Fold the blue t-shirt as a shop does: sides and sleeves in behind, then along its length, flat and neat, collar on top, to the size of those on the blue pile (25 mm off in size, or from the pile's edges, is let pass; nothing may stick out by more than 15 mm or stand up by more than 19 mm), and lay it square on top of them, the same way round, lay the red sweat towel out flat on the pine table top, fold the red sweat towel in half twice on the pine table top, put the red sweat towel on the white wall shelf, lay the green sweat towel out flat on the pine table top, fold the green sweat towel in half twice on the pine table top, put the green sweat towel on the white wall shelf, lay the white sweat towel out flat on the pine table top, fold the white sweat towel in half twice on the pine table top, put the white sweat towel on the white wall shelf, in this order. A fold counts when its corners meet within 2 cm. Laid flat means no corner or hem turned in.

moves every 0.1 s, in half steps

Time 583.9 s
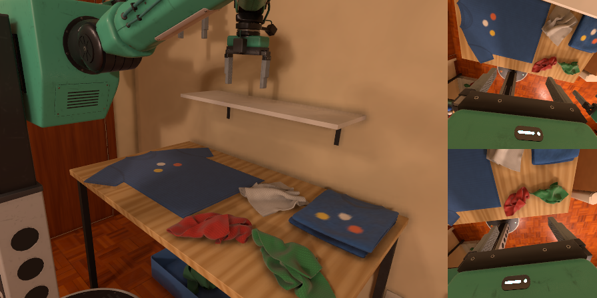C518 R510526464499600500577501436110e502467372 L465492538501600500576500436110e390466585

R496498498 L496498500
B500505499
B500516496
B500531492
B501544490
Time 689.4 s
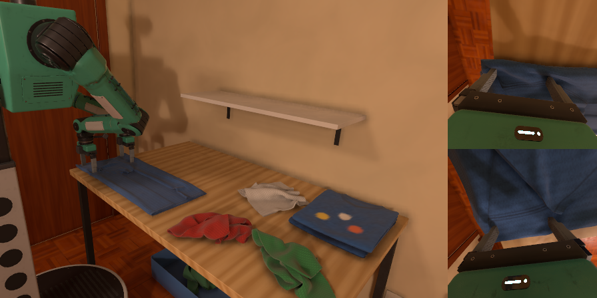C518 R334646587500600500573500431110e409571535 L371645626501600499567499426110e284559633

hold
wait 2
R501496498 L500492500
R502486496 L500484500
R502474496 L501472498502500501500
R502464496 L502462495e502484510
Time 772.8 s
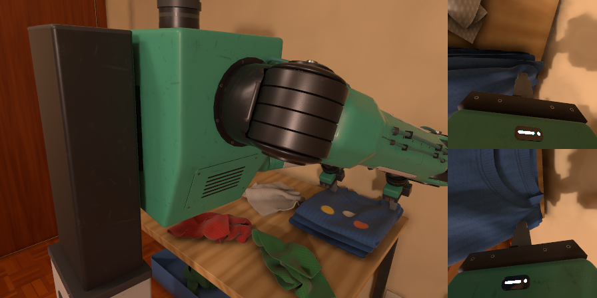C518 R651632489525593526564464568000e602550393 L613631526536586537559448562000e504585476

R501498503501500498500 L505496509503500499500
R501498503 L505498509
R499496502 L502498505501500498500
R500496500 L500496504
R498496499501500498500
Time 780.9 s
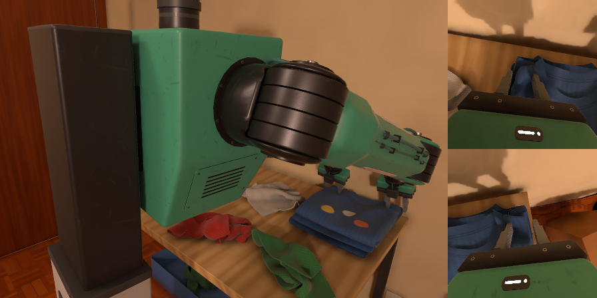C518 R655633491533592520571490430044e596553401 L614632530529584545574509434044e506573489

R497498497500500500492 L496498498500500500492
hold
R496496498500500500492 L496498498500500500492
L497498501500500500492
R497496497501500498492 L497498501500500500492
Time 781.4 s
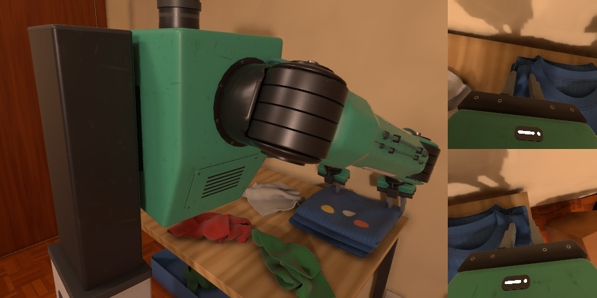C518 R655633491533592520571490430030e596553401 L614632530529585545574510434028e506572489

L496496498500500500492
R495498496500500500492 L496496498500500500492
L496498498500500500492
R496496498500500500494 L496498498500500500493
L496496498500500500495
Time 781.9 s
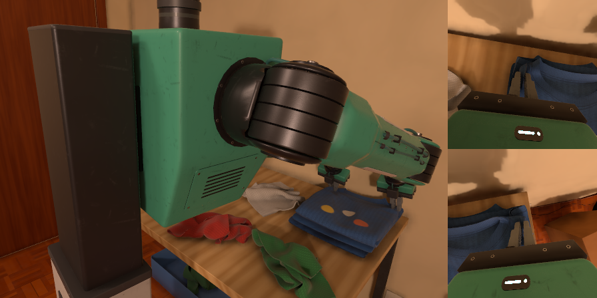C518 R655633491533592520571490430007e596553401 L614632530529585545574510434010e506572489

R497496497500500500497 L497496501500500500496
L497498501500500500497
hold
hold
R497496497500500500497
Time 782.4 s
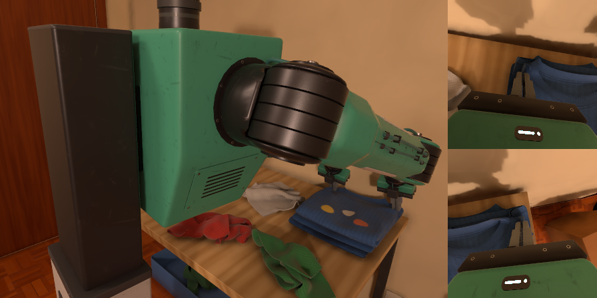C518 R655633491532592520571490430004e596553401 L614632530529585544574510433004e507572489

hold
hold
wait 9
R497492497 L496492498503500499500
R497488497501500498500 L496488500503500497500
R497482497502500496500 L496484500504500495500
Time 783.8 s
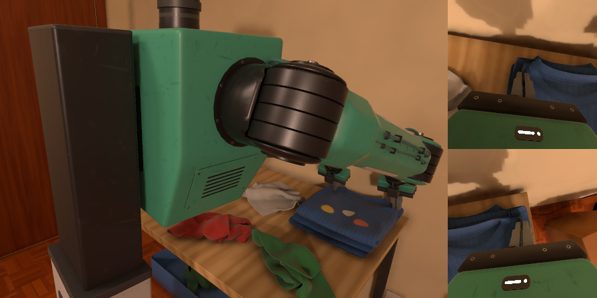C518 R656632491533592521571490430003e597552400 L614631530530584546574510434004e506573489

R497480497 L497482501506500496500
R499484497501502498500 L498486504506500496500
R500490500501502498500 L498492505506500496500
R503494503502500496500 L500496509505500498500
R507494505 L505496513505500498500
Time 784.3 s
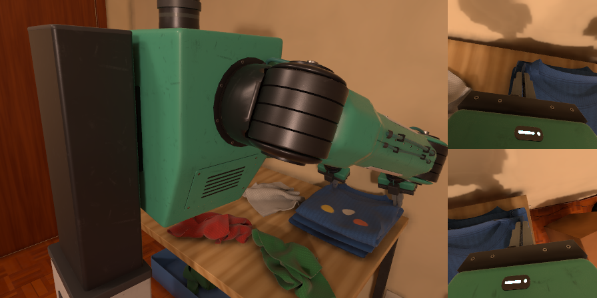C518 R656630492535591522571490430003e598551399 L615628531533580550574511434004e504574491

R507496505 L506494511
R505496502501500498500 L502496510
R500496500 L499496506501500498500
hold
hold
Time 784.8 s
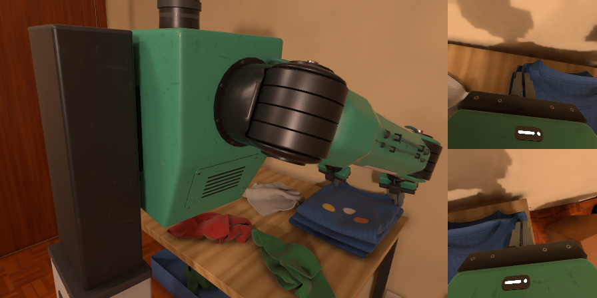C518 R658629493535591522571490430003e596551401 L616628533534579551574510434004e506572490

hold
hold
R498500495498500499521 L494500504500498500520
R501502494 L491502505
R501500492 L491502505503500499500e503492503
R504498491 L489500506e498496505
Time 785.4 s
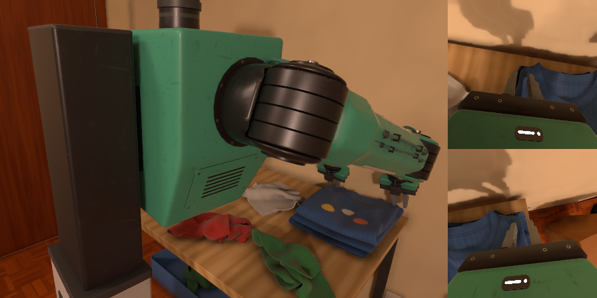C518 R659630492535591522571489430024e596552401 L615629534534579552575511435024e505572491

R506496487 L488496508503500499500
R506496487 L487498505503500497500
R505494489 L489496506
R501494492 L491496505
hold
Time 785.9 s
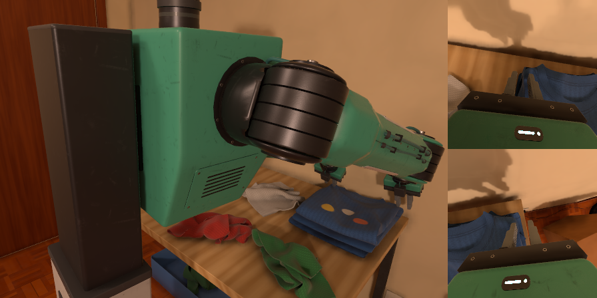C518 R661630490536591522571489430024e597552400 L613629536535577553575511435024e502574493

hold
hold
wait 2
R495494496
hold
R495496496
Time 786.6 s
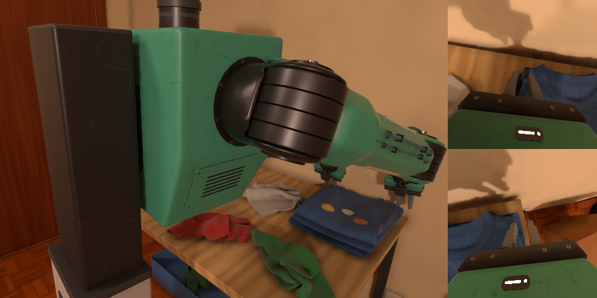C518 R661630490536591522571489430024e597551399 L613629536535577553575511435024e502574493

hold
hold
R495486496504500502500 L494490499503502493500
R494472493507498503500e520488480 L492480499504504486500
R492458488510498507500e529482463 L486470496502506479500
R487450484511496509500e533482455 L484464491504506476500
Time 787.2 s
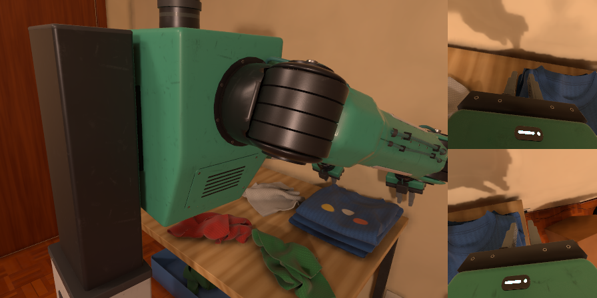C518 R660625489533591526572494430024e602549393 L612625536543573553574505433024e495578497

R483452479506498511500 L479470484504504480500
R479456478497498512500 L475476476503504488500
R471460472493500512500 L470480469502502495500
R467462466491500511500 L465482465
R464464462489500510500 L459484458501500498500e468516508
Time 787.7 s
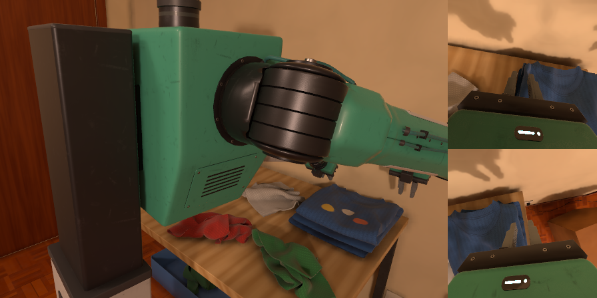C518 R655614482523594525572500431024e609543382 L605619529552566554573500431024e483584501

R462464462488500512500 L458484456e466516509
R460468461488500512500 L457484457503500499500e470518504
R462470462489500510500 L461482459e475514502
R465472465487500510500 L462482462492500508500
R466474468486500511500 L464482462483500514500
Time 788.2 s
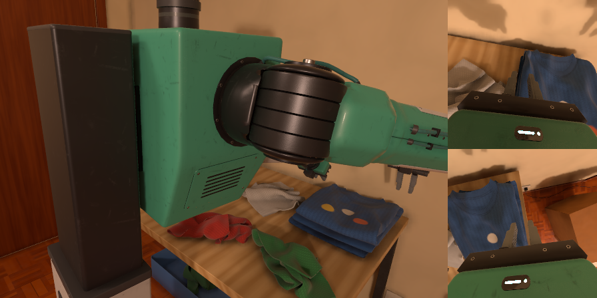C518 R645605472514598514572500431024e613539374 L594614518551567553572500431024e474588503

R467474470487500514500 L465480465479498519500
R470474469487500514500e503482497 L465478465478500521500
R470474469488500512500 L466474463478500521500
R467476470486500511500 L465472465477500523500
R466476472486500511500 L467470466477500523500
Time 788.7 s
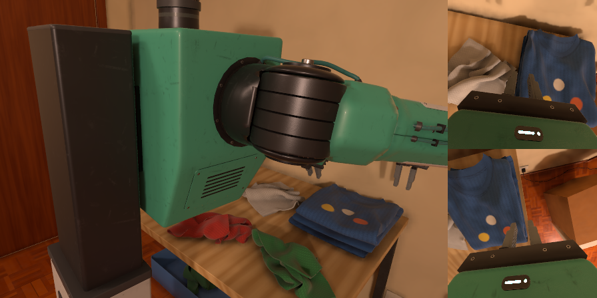C518 R637599464502600502573500431024e614535371 L585608508537585538572499431024e476587504

R468478473488500512500 L469470467477500523500
R470480474488500512500 L469468467477500523500
R470480474488500512500 L470464469478500521500e525480502
R474484480489500510500 L475470476481500518500
R481490488492500508500 L482478481487500514500
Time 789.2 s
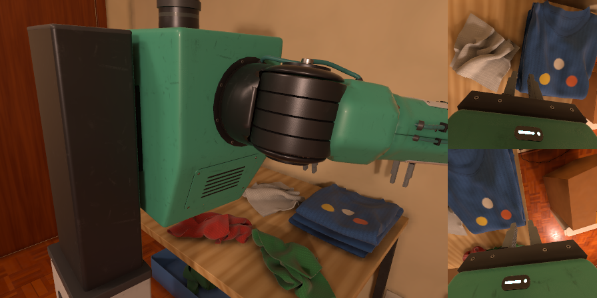C518 R630594457492599492573500431024e615533370 L577601500520596520572500431024e481583504

R490494493 L490486489
hold
R496498498
hold
hold
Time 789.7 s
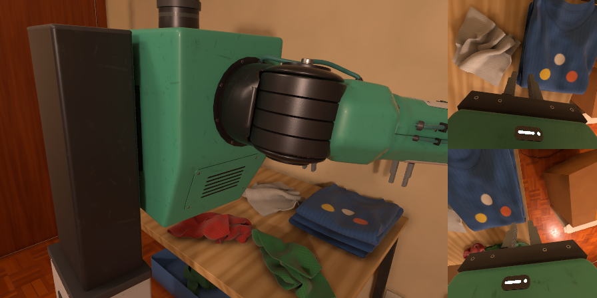C518 R629594456490599490573501431024e615533369 L576599499516597518572500431024e482582504

hold
R499498502
R499500502
hold
hold
hold
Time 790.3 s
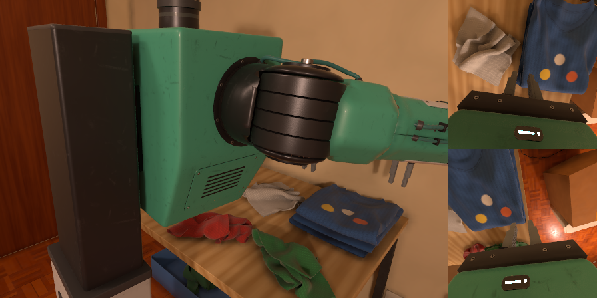C518 R629594457490599490573501431024e615533370 L576599499516597518572500431024e482582504

R496500498501492498514
R493504497501484498500
R489510495503474499500
R487514494504466500500
R486514492505464498500
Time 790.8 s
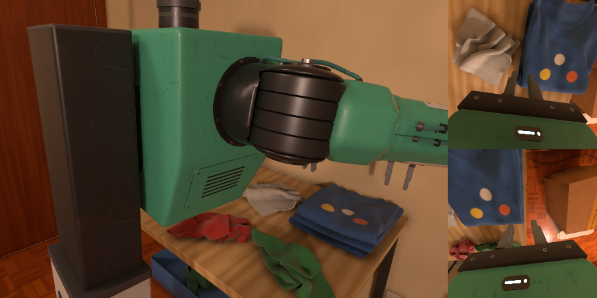C518 R627596456492599491584501446038e615534368 L576599499516597518572500431024e482582504

R485514494505464498500e501502492
R487516494505464498500e501500492
R487518494505464498500
R485518494505464498500
R488518493505464498500
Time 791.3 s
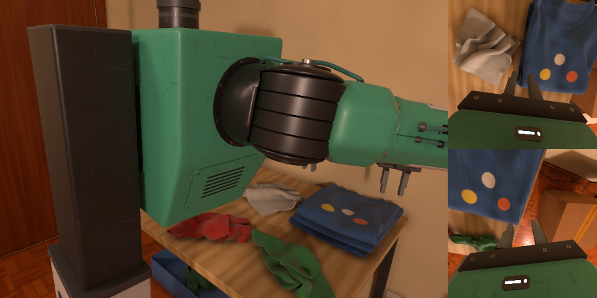C518 R624601454497600494597502477038e616535364 L576599499516597518572500431024e482582504

R488518493505464498500
R487520494505464498500
R487520494505464498500
R487520494504464500500
R488520493503464499500
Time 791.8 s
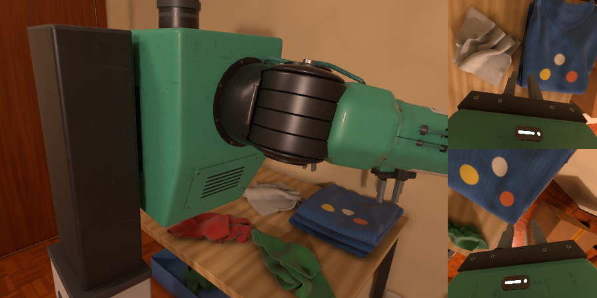C518 R621607453499600499599501512038e616538361 L576599499516597518572500431024e482582504

R488522493503464499500
R485522494503464499500e500502496
R484522491500464500500e499504497
R484522491500464500500e498508504
R486526492500464500500
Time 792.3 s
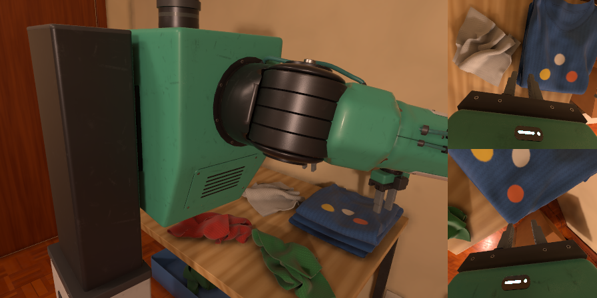C518 R618614450500600500589500545038e616540358 L576599499516597518572500431024e482582504

R488526493500464500500
R488528493498464499500
R491528496500466500500
R495530498500472500500
R498532499501484498500
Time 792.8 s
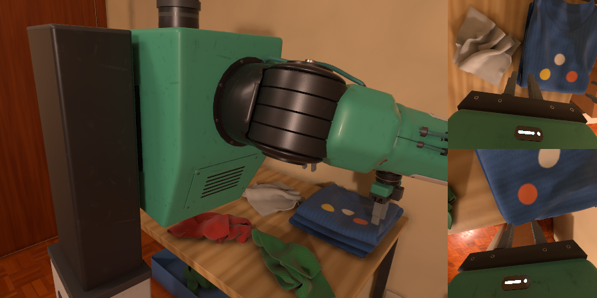C518 R616622449500600500570500571038e615543358 L576599499516597518572500431024e482582504

R498534499
R498538499500500500500
R498538499
R498530499
R498522499
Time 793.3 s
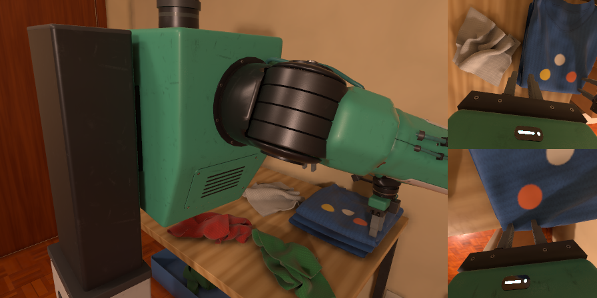C518 R616633449500600500569500572038e614548360 L576599499516597518572500431024e482582504

R498510499
hold
hold
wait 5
R497492501
R497484501
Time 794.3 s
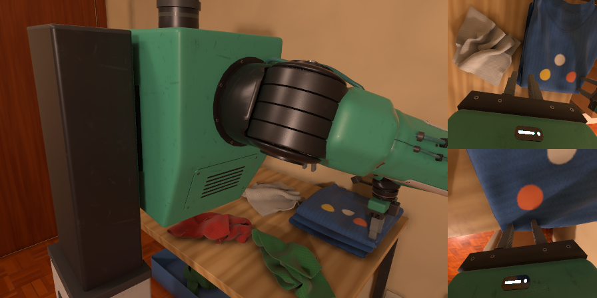C518 R616634449500600500569500572038e613549360 L576599499516597518572500431024e482582504

R498474499e504484502
R498468499
R498466499
R496466498
R498464499
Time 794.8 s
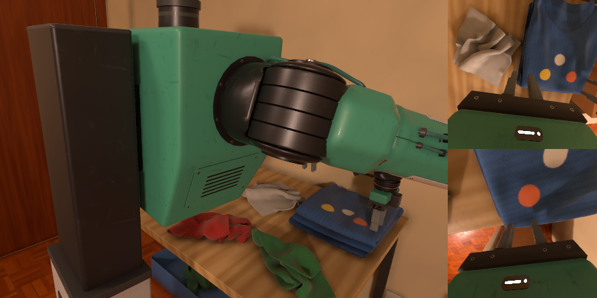C518 R616626449500600500569500572038e615545359 L576599499516597518572500431024e482582504

R498466499
R497474501
R497482501
R498488499
hold
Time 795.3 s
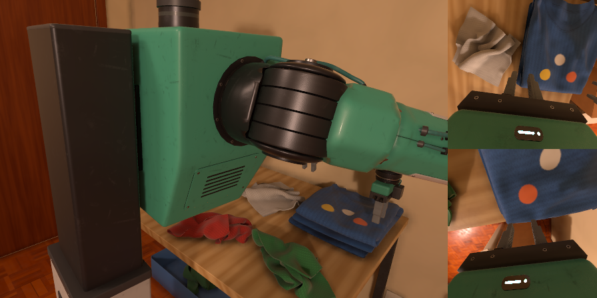C518 R616620449500600500569500572038e615542358 L576599499516597518572500431024e482582504

hold
hold
R502498505 L505508502501500498506
R510496513501500498500 L515518505504500495500
R516496522503500497500 L524528506508500492500
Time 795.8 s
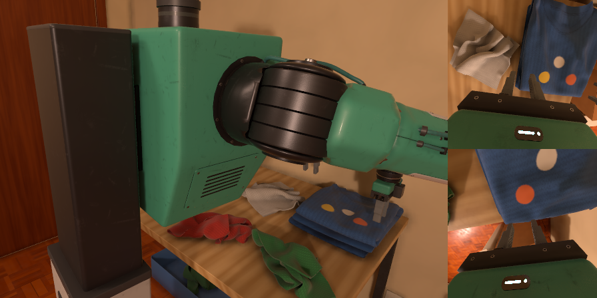C518 R618620451501600500569499572038e615542359 L579602500519596520572500431030e482583503

R521496527503500497500 L530534506511500490500
R523496527503500497500 L532534507512500488500
R524496530 L534532508512500488500
R524496530502500496500 L533532505512500488500
R523496532504500495500e494496534 L533532505512500488500
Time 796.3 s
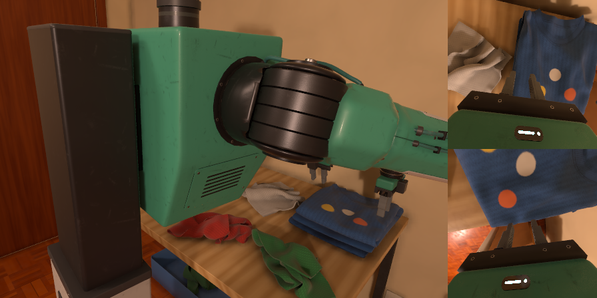C518 R625620459503600503569496572038e614543366 L588612502528591530573500431030e483585500

R525496533 L530530506512500488500
R527498534503500497500 L530528506512500488500
R528502536504500495500 L530528506508500491500
R530504541 L533526505
R532508542504500495500 L533522505503500497500
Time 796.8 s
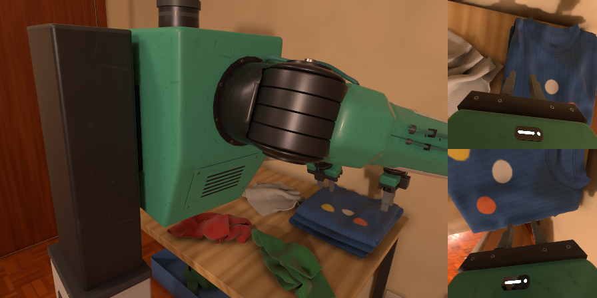C518 R633621470505600506569492572038e611543376 L598620504534587536573500431030e486586496

R530514541504500495500 L529522504503500497500
R521518531504500495500 L521524502502500496500
R513522521 L512524503502500496500
R507532509502500496500 L505530502
R501538503 L502532501
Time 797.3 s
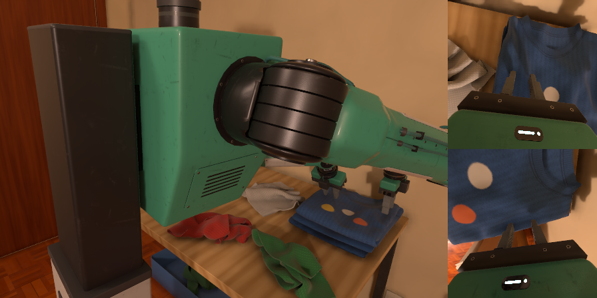C518 R638628476508599508568488572038e607547385 L602628505536585538573500431030e489586493

R497538501 L499528502
R498528499 L497518501
R498516499 L496510500
hold
hold
hold
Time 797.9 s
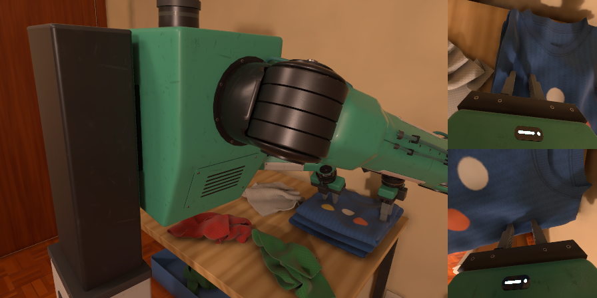C518 R638634477509599509568488572038e605551387 L602632505536585538573500431030e489588491

hold
hold
R497496497
hold
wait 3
R498486499e501490507 L498488499e506492507
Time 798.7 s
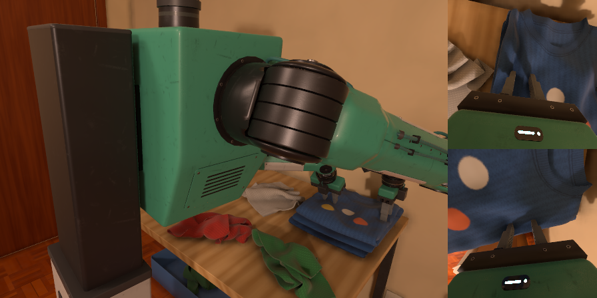C518 R638634476509599509568488572038e605551386 L602632505536585538573500431030e489588491

R498474499 L497476497
R496462498 L495466496499500502500
R495456496 L492464492
R493452495500504500500 L487472484497500503500
R491458492499508502500 L479484478493500506500
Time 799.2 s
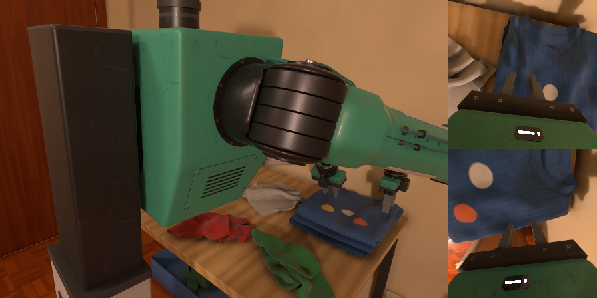C518 R638624476509599508569488571038e608545383 L601625503535586537573500431030e489586494

R489460486498512504500 L471492468490500509500
R485464478498516504500 L462496457489500510500
R481466474500518504500 L461496455489500510500
R480466472500518504500 L467498461489500510500
R480466472498520505500e511480481 L478506475492500508500
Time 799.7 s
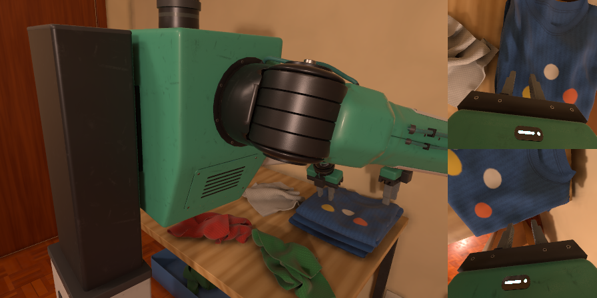C518 R634615470507600507579491560038e612541376 L592624493527592528573500431030e486589492

R482466472496524505500 L488512488496500505500
R482464472496528505500 L492522494496500505500
R479466473498528505500 L493532495e501502498
R483472475498522505500 L495530498497500501500
R486480481498516504500 L496524500
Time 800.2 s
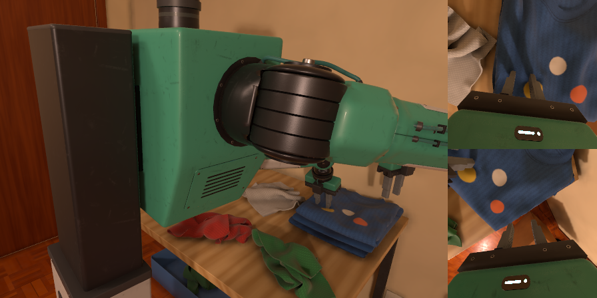C518 R630606463503600503591496540038e615537369 L590630491524594525573500431030e486591491

R491488492 L496512498
hold
hold
R498498499
R496496498500502500500 L498498499
